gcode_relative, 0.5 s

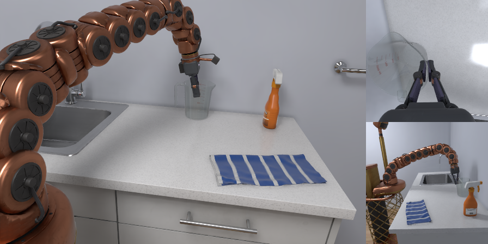R 742 -279 1032, 11 -21 -97, -99 1 -11, 4. Camera -277 -361 1313, 92 12 -37, 14 -99 4

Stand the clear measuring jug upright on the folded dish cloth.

G91 G1 X-11.8 Y0.8 Z30.8 A0.0 B0.0 C0.0 S0.0
